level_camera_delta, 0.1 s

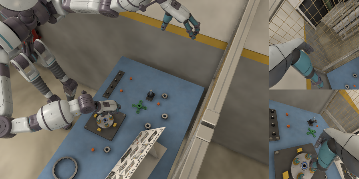R -161 1365 709, 1 100 0, 95 -1 31, 13, tips 24 35 133, 26 82 135, 9 55 91. L 187 789 821, 15 98 10, -90 10 43, 119, tips 21 14 152, 30 -130 154, 6 -130 154. Camera 1458, -1 84 54, 100 1 0

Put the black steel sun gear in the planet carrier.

R500498500500500500499t500499500i500500500m500500500 L500500500
